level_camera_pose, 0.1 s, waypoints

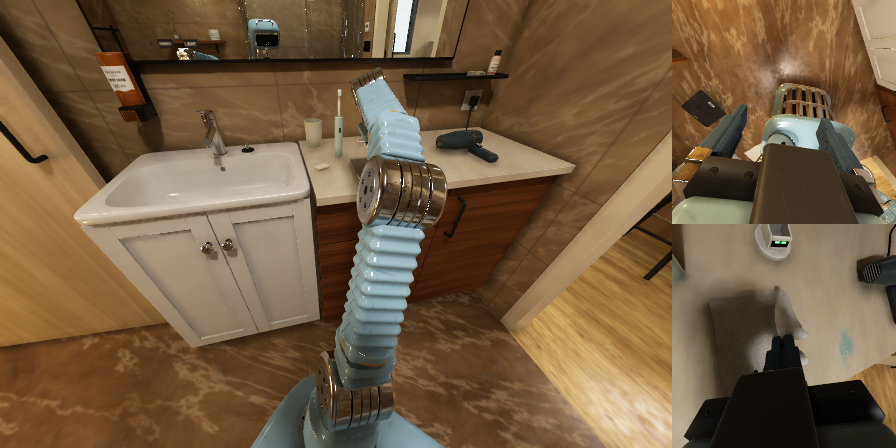R 148 254 700, 33 77 55, 88 -45 11, 4. L -493 277 -21, 0 100 0, 52 0 85, 94. Camera 1170, 0 63 78, 100 0 0
R537563425533577555588455511004 L377569245500600500552500585094

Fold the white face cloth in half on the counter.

R533565425548567556577437510000 L377569244500600500552500585094
